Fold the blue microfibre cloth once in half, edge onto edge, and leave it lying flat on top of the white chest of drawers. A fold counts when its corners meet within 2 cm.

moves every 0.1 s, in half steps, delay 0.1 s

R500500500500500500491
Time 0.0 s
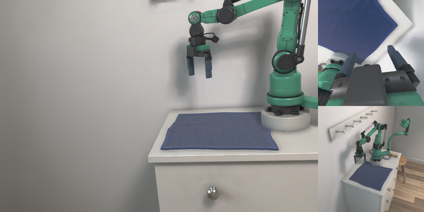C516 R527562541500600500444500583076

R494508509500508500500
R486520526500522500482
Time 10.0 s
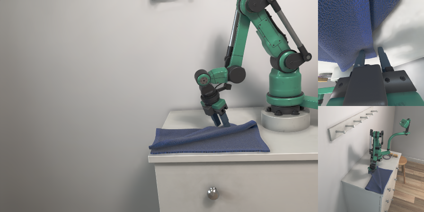C516 R541600519532592522443500582031

R506502491500500500469
R506502493
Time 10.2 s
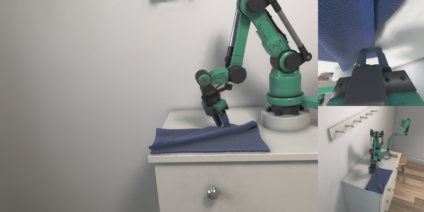C516 R541600518532592522443500582015

R504502493
hold
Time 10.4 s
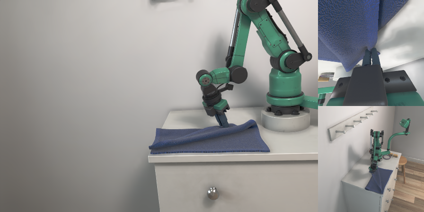C516 R542600518532592522443500582003

hold
hold
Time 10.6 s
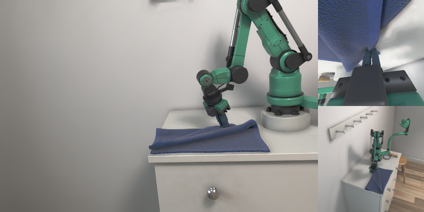C516 R542600517532592523443500582003

R503480488500510500500
R506456475500520500500
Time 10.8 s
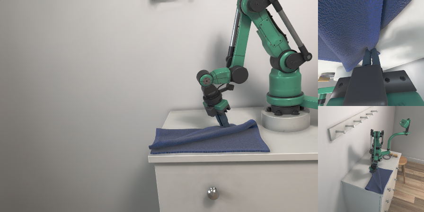C516 R542600517532592523443500582003

R509434459498528500500
R510422445498534500500
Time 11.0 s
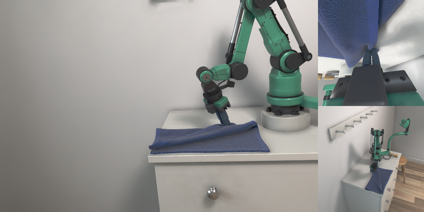C516 R542596515534592521449500586003

R511422431500536500500
R514430417500538500500
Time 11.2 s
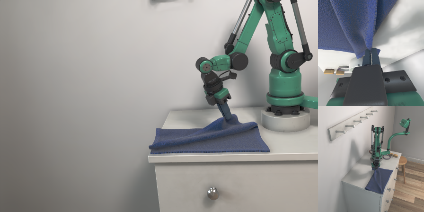C516 R543588509536592516459500591003

R520458408500540500500
R524488403500540500500
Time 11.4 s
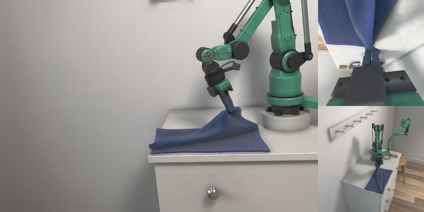C516 R545580501537592512471500596003

R527522406498540500500
R529552416498538500500
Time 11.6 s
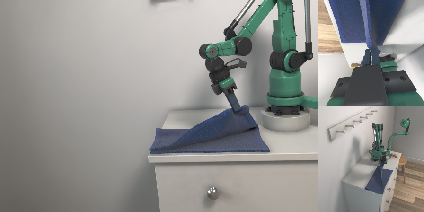C516 R548579488539592505488499599003

R528570430498538500500
R524574448500534500500
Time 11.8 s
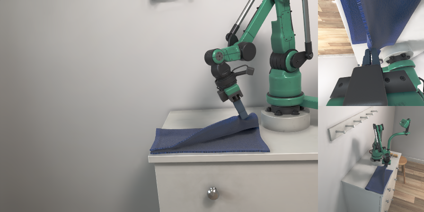C516 R550584482539592501498500600003

R520562466500526500500
R517546479500520500500
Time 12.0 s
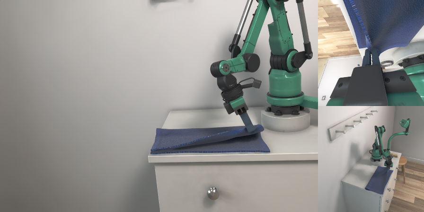C516 R553591476539592496511500599003

R508522492
R503508497
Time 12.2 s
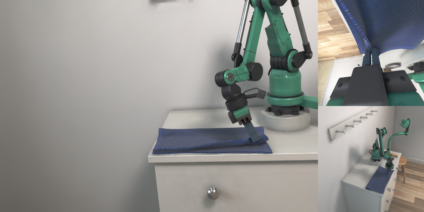C516 R555596474539592493518500598003

hold
hold
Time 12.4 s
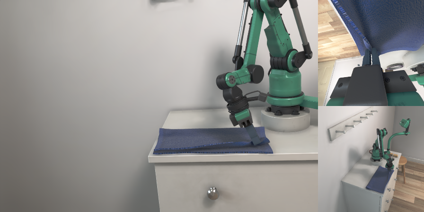C516 R555597473538592493519500598003

R500500502500500500525
hold
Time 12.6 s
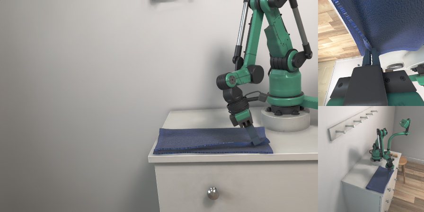C516 R555597473538592493519500598003

hold
hold
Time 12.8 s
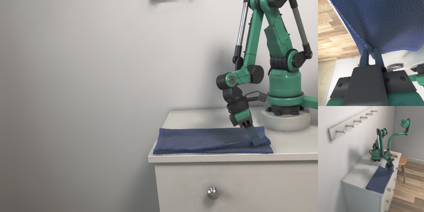C516 R555597474538592493519500598024

R500494500
R498470502
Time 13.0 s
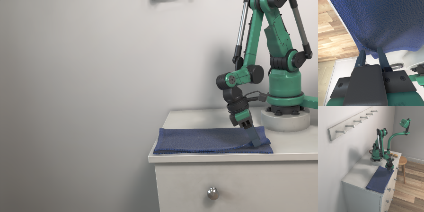C516 R555597474538592493519500598028

R493444505
R485428513
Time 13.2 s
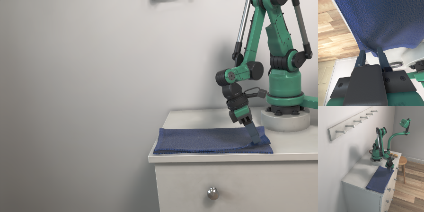C516 R555593474538592493519500598028

R475420521500500500524
R465424529
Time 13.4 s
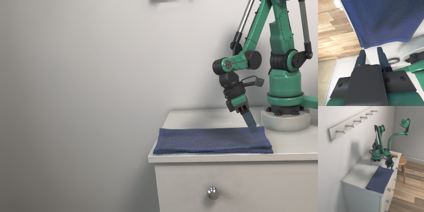C516 R552583476538592493519500598028

R459432536500500500540
R457446537500500500540
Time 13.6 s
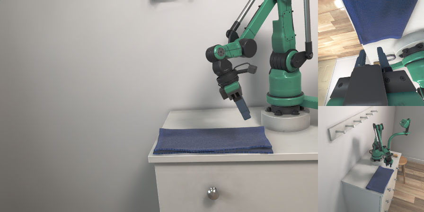C516 R549578478538592493519500598034

R460460534500500500531
R475478521
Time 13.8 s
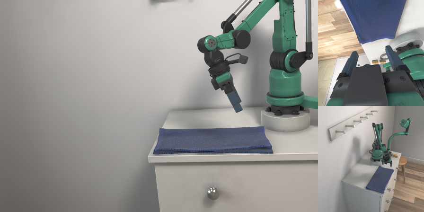C516 R544572482539592493519500598075

hold
hold
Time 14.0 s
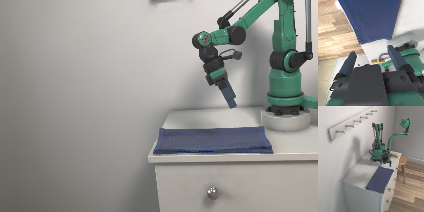C516 R542570484538592493519500598076

R500500500
hold
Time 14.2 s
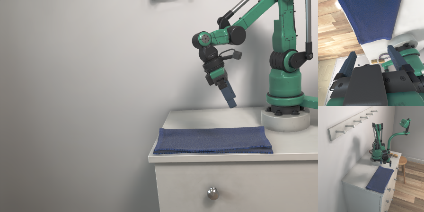C516 R542570484538592493519500598076

hold
hold
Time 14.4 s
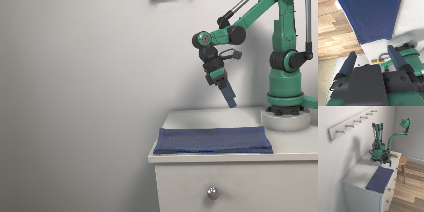C516 R542570484538592493519500598076

hold
hold
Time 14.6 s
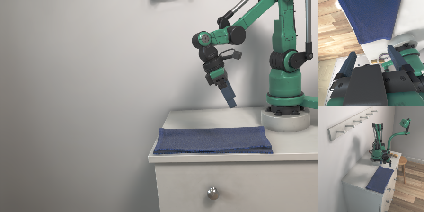C516 R542570484538592493519500598076

hold
hold
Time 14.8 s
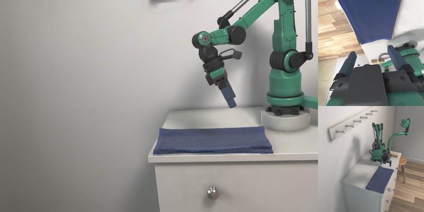C516 R542570484538592493519500598076

done
